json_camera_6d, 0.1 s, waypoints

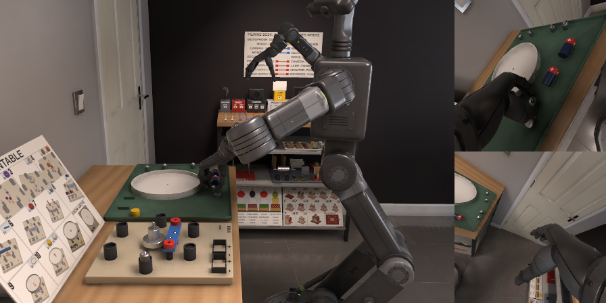R 148 -318 1691, -1 96 28, -97 -8 23, 96, tips 15 -12 123, 21 106 124, 4 106 125, -13 107 122, -28 104 102. L -48 119 1353, -1 96 28, 87 14 -46, 30, tips 15 -24 124, 24 -69 125, 6 -69 125, -10 -40 66, -21 -39 59. Base. Camera 524, 1 -96 -28
{"right": {"position": [0.148, -0.318, 1.691], "rotation": [-0.239, 0.272, -0.932, -0.971, -0.077, 0.226], "gripper": 0.096, "thumb": [0.015, -0.012, 0.123], "index": [0.021, 0.106, 0.124], "middle": [0.004, 0.106, 0.125], "ring": [-0.013, 0.107, 0.122], "little": [-0.028, 0.104, 0.102]}, "left": {"position": [-0.048, 0.119, 1.353], "rotation": [0.486, -0.242, 0.840, 0.874, 0.144, -0.464], "gripper": 0.030, "thumb": [0.015, -0.024, 0.124], "index": [0.024, -0.069, 0.125], "middle": [0.006, -0.069, 0.125], "ring": [-0.010, -0.040, 0.066], "little": [-0.021, -0.039, 0.059]}, "base": [0.000, 0.000, 0.000]}

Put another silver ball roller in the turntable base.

{"right": {"position": [0.149, -0.319, 1.691], "rotation": [-0.239, 0.273, -0.932, -0.971, -0.075, 0.228], "gripper": 0.096, "thumb": [0.015, -0.012, 0.123], "index": [0.021, 0.106, 0.124], "middle": [0.004, 0.106, 0.125], "ring": [-0.013, 0.107, 0.122], "little": [-0.028, 0.104, 0.102]}, "left": {"position": [-0.049, 0.121, 1.353], "rotation": [0.486, -0.241, 0.840, 0.874, 0.145, -0.464], "gripper": 0.030, "thumb": [0.014, -0.024, 0.124], "index": [0.024, -0.068, 0.125], "middle": [0.006, -0.070, 0.125], "ring": [-0.010, -0.041, 0.065], "little": [-0.021, -0.039, 0.059]}, "base": [0.000, 0.000, -0.001]}
